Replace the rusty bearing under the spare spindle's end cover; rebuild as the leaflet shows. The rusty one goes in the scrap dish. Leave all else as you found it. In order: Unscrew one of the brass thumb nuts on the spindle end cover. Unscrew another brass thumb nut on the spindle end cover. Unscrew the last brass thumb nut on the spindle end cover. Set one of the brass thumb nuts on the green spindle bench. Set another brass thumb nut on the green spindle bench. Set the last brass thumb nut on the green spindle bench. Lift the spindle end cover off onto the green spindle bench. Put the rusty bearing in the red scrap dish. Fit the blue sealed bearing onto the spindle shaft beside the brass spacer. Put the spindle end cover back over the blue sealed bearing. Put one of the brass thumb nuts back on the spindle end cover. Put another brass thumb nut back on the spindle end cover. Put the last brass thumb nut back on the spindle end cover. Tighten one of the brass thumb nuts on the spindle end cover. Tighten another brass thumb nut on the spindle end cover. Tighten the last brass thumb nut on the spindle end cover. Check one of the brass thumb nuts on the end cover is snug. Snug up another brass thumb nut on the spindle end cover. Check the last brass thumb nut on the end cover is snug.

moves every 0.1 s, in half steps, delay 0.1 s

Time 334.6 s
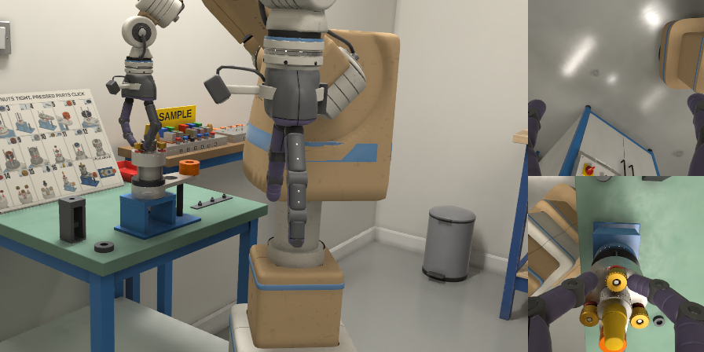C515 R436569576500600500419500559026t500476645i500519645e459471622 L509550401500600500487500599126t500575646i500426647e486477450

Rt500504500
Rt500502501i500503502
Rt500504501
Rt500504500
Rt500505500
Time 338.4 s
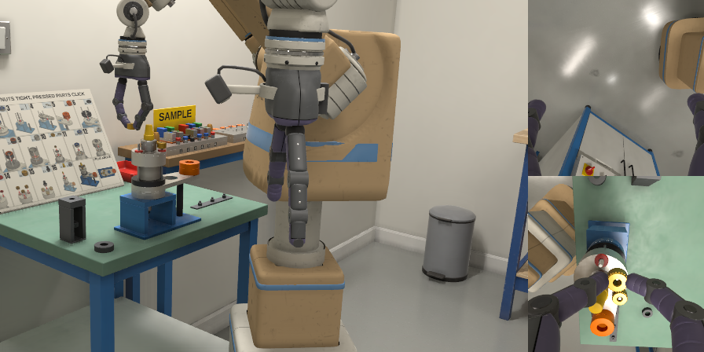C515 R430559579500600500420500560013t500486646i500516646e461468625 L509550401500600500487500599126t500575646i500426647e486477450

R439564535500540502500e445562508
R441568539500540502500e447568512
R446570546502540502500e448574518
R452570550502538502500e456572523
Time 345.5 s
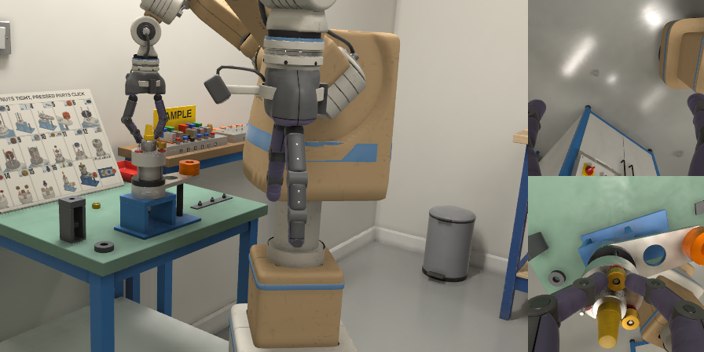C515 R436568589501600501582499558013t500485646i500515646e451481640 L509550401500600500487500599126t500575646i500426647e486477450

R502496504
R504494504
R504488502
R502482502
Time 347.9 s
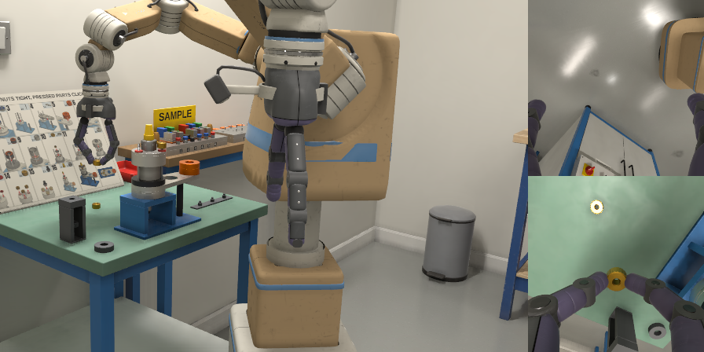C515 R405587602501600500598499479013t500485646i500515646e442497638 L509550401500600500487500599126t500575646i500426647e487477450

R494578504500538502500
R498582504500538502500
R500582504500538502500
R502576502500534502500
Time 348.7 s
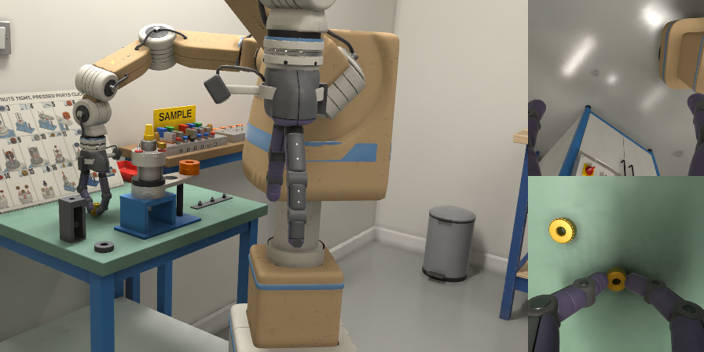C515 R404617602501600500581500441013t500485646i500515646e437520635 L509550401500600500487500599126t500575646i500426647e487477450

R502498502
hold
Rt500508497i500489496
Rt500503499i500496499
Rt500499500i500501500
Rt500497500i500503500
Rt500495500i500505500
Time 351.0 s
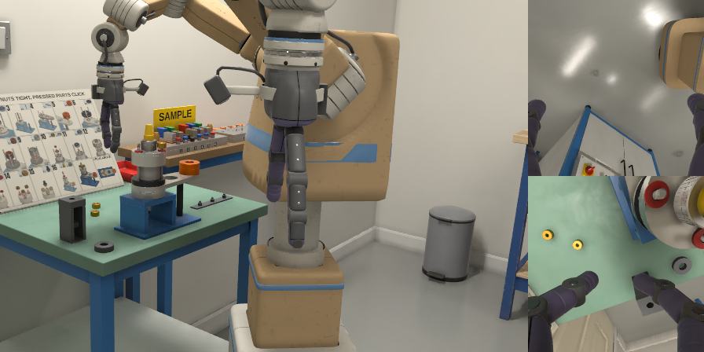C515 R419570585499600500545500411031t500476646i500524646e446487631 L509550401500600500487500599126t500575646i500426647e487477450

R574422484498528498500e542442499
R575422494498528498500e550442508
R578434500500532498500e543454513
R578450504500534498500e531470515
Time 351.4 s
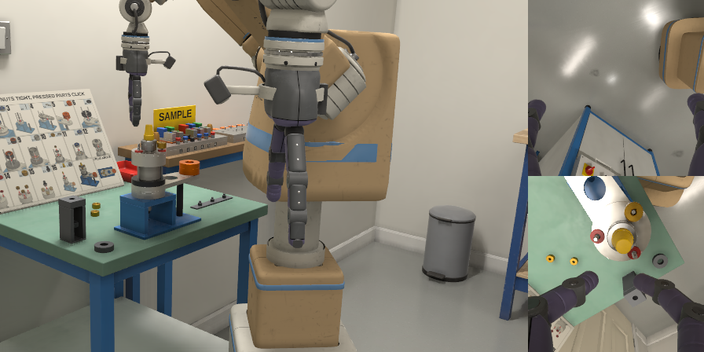C515 R434554582499600499525499403031t500476646i500524646e456474632 L509550401500600500487500599126t500575646i500426647e486477450

R566492503500536498500e507496515
R550530504500536498500e485516509
R530564502500532498500e466534499
R514578503498528498500e460542493
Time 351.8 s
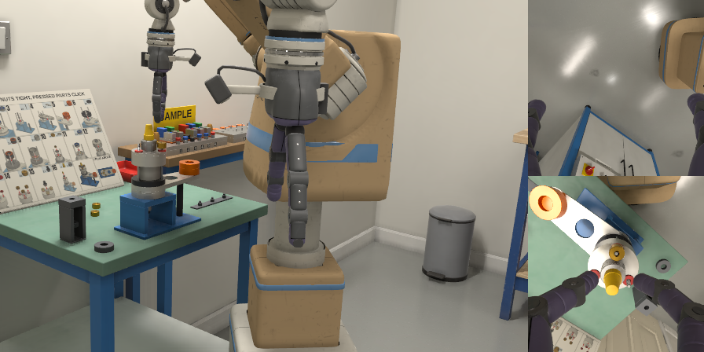C515 R446555582499600500500500400031t500476646i500524646e458472635 L509550401500600500487500599126t500575646i500426647e486477450

R508568503498518498500
R506546502
R504524502
hold
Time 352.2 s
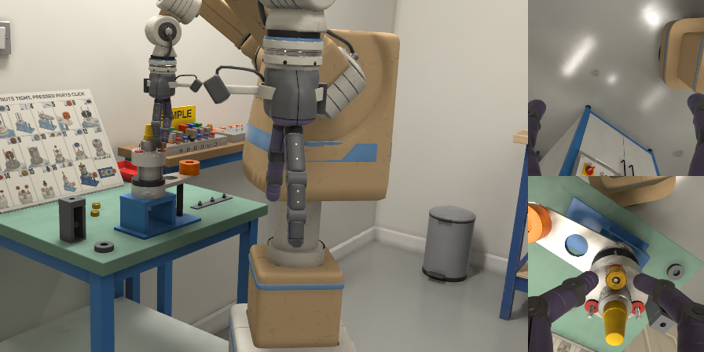C515 R448569582500600500489499401031t500476646i500524646e452479634 L508550401500600500487500599126t500575646i500426647e486477450

hold
hold
Rt500505500i500495500
hold
Rt500505500
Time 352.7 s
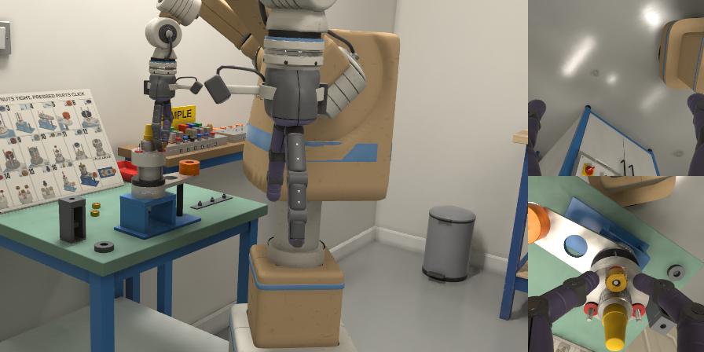C515 R448569582500600499489499401028t500478646i500522647e451480634 L509550401500600500487500599126t500575646i500426647e486477450

Rt500505500i500495500
Rt500505500i500495500
Rt500505500i500495500
Rt500501500i500495500
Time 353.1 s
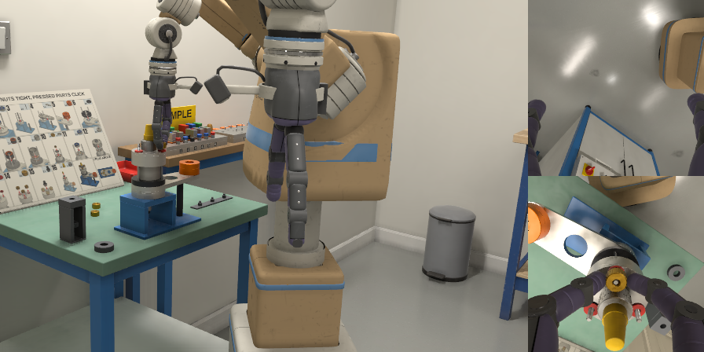C515 R448569582500600499489499401017t500483646i500517647e451480634 L509550401500600500487500599126t500575646i500426647e486477450

Rt500504498i500495498
Rt500508496i500489495
Rt500512495i500484493
hold
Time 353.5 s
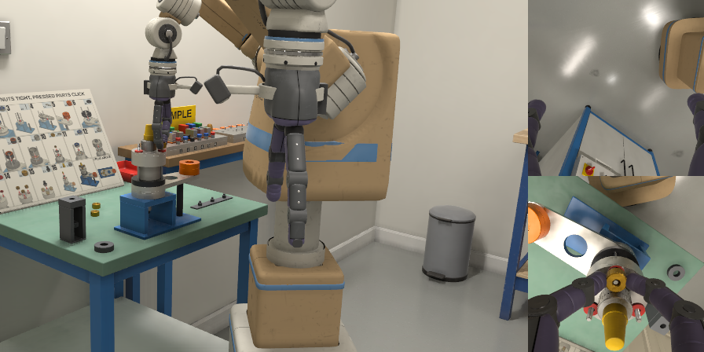C515 R447569582500600499489499401014t500485646i500515646e451480634 L509550401500600500487500599126t500575646i500426647e486477450

hold
hold
hold
R502498502500484500500
R502498502500470500500
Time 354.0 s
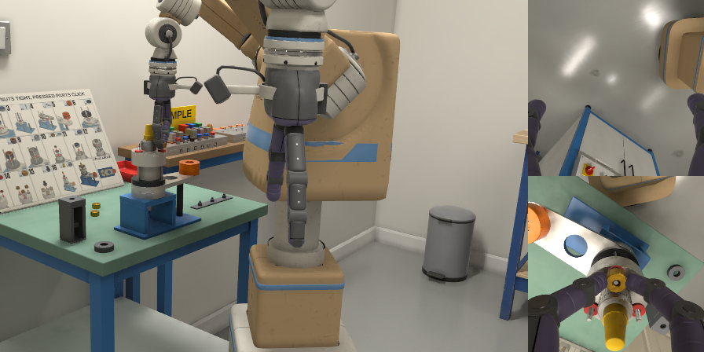C515 R447569582500600499494499400013t500485646i500515646e451480634 L509550401500600500487500599126t500575646i500426647e486477450

R502496502500472500500
R502494502500480500500
R504494502
R504494502
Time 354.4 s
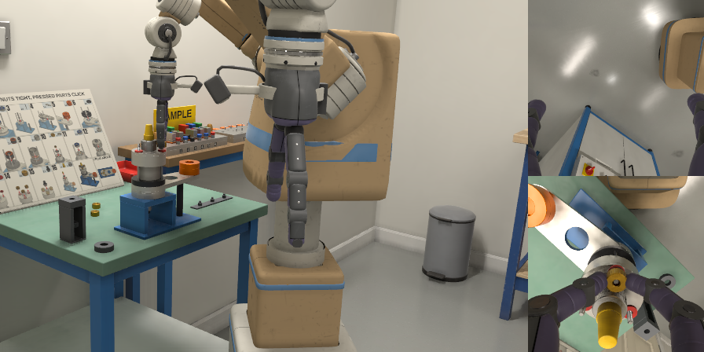C515 R448568582500600499509499400013t500485646i500515646e451479634 L509550401500600500487500599126t500575646i500426647e486477450

hold
R502494502
R502488502
R502482502
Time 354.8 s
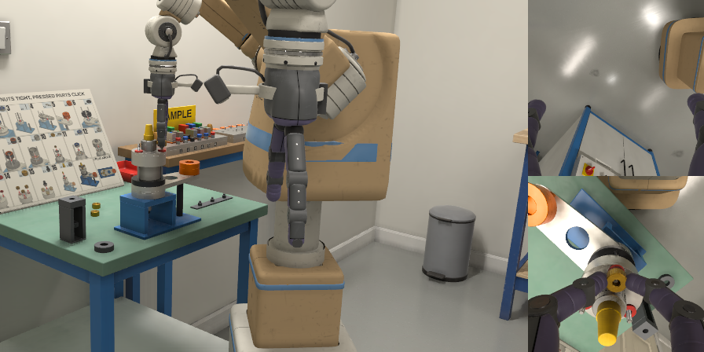C515 R448568582500600500509499400013t500485646i500515646e452479634 L509550401500600500487500599126t500575646i500426647e486477450

R502474502
R502468502
R502478502
R502490504
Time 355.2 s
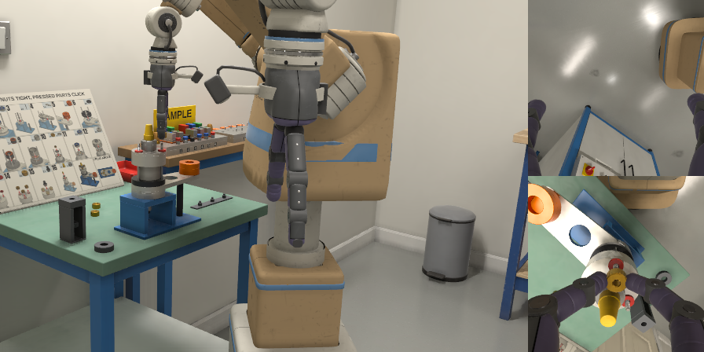C515 R448562582500600499509499400013t500485646i500515646e454476635 L509550401500600500487500599126t500575646i500426647e486477450

hold
hold
R500466504500492500500
R495436510500484500500e531466509
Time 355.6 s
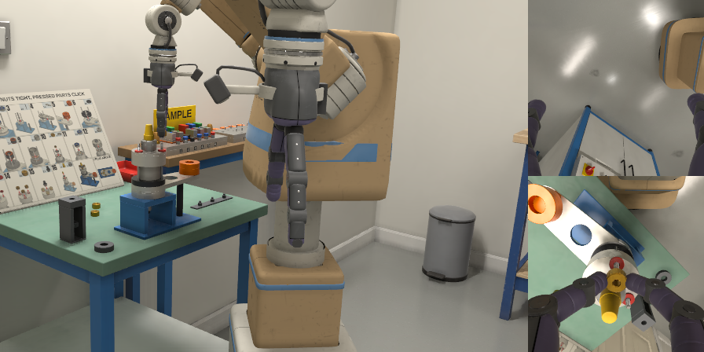C515 R447562582500600500510500400013t500485646i500515646e454476635 L509550401500600500487500599126t500575646i500426647e486477450

R484436525500476500500e535468519
R469460542500468500500e522484528
R453504556500466500500e501506532
R445540564500468500500
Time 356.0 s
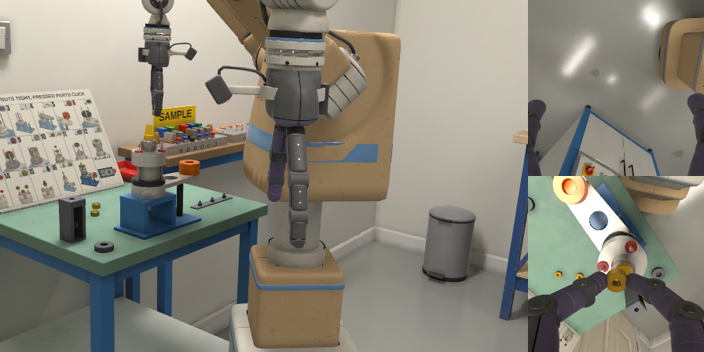C515 R441552590500600499531499405013t500485646i500515646e460471642 L509550401500600500487500599126t500575646i500426647e486477450

R445562566500472500500
R449568562500476502500
R449572560502478502500
R451574558502478502500
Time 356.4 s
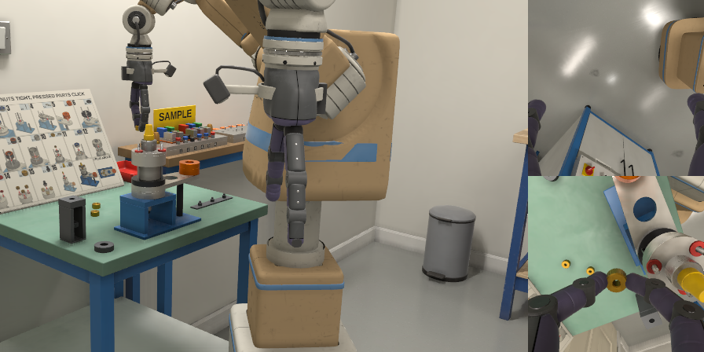C515 R430565601501600499547498412013t500485646i500515646e456478648 L508550401500600500487500599126t500575646i500426647e486477450

R451578560500478502500
R451576558500480504500
R451576560500480504500e476560522
R451574558500478502500e474570522
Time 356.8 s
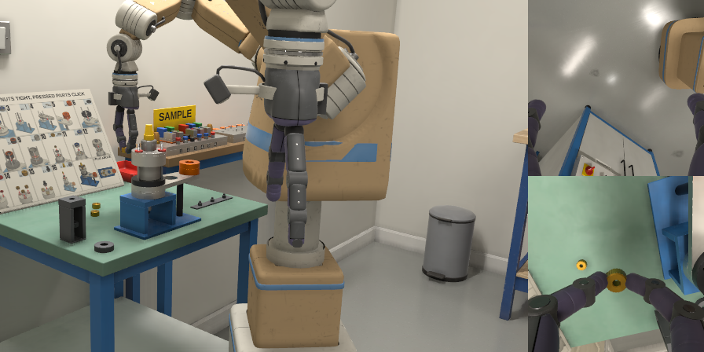C515 R419581613501600499560499420013t500485646i500515646e451488653 L509550401500600500487500599126t500575646i500426647e487477450

R451574558500478502500e477568516
R451576558502478502500e479568512
R451576556502478504500e481570509
R454576552500480504500e484570503
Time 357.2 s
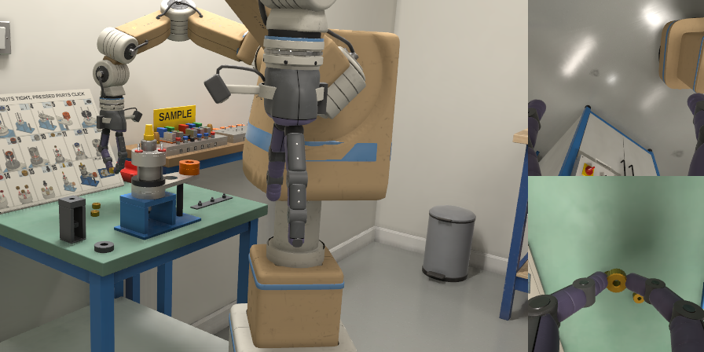C515 R409597625502600500572499431013t500485646i500515646e446502657 L509550401500600500487500599126t500575646i500426647e487477450

R462576545500482502500e486566499
R473570534500484502500e487558489
R487556517500490502500e491546487
R496542506
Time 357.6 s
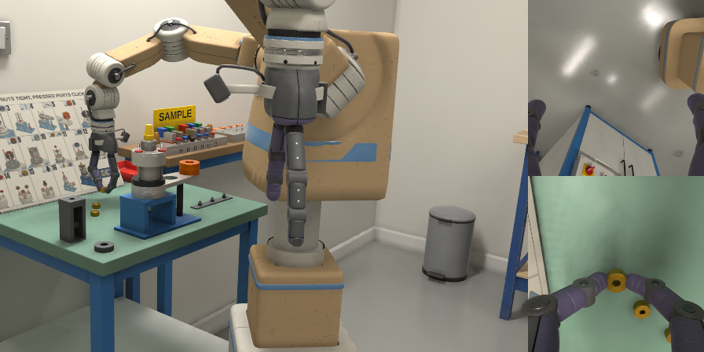C515 R401613634502600499580498441013t500485646i500515646e443515657 L508550401500600500487500599126t500575646i500426647e487477450

R500522500
R502506500
R504500500500500502500
hold
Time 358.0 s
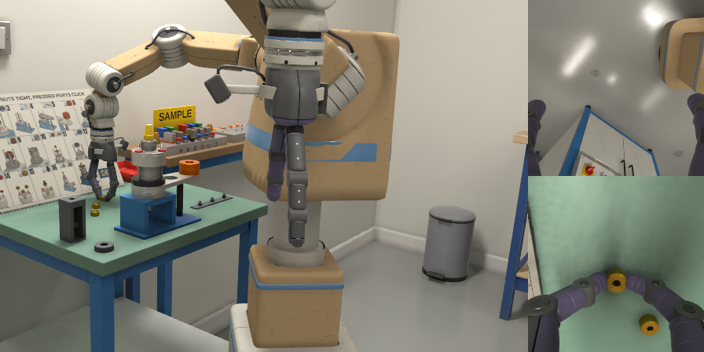C515 R401617634501600500581499441013t500485646i500515646e443519656 L509550401500600500487500599126t500575646i500426647e487477450

R502500500
Rt500508497i500488495
Rt500503499i500496499
R502498500t500499500i500501500
Rt500497500i500503500
Rt500495500i500505500
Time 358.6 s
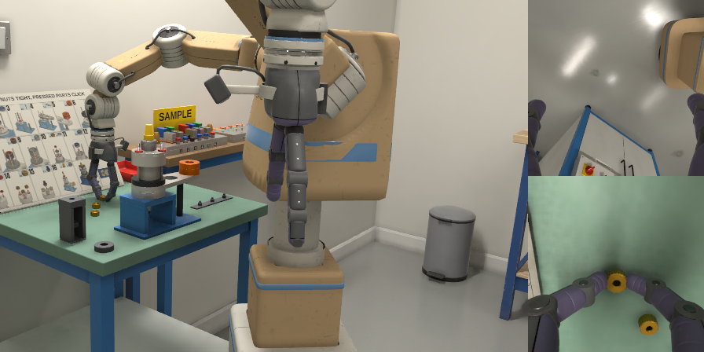C515 R401617634500600500581499441015t500484646i500516646e443519656 L509550401500600500487500599126t500575646i500426647e487477450

Rt500482500i500518500
Rt500466499i500533499
Rt500454496i500546496
Rt500469498i500543495
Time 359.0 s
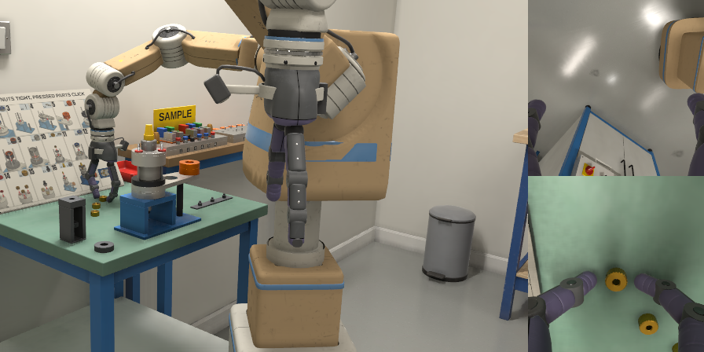C515 R401617634500600499581499441045t500468646i500530646e443519656 L509550401500600500487500599126t500575646i500426647e487477450

Rt500491500i500524496
Rt500505502i500499501
Rt500507502i500488503
R504492500i500488504
